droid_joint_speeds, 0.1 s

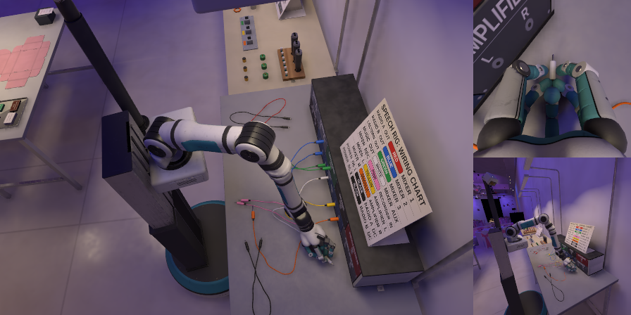R joints 34 67 100 41 -32 131, 524 -413 872, 29 -61 -74, -79 28 -54, 20, tips 0 -25 147, 24 -8 147, 5 6 141, 12 -17 93, -6 -3 142. Torso joints 876. Base. Camera 263 -729 2225, 2 54 -84, 96 -23 -13

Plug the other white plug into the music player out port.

[0.00, -0.05, 0.04, 0.01, 0.01, -0.02, 0.89, 0.000, 0.000, 0.000, 0.000, 0.000, 0.000, 0.000, 0.000, 0.000, 0.000, 0.000, 0.000, 0.000, 0.000, 0.000, 0.000, 0.000, 0.000, 0.00]
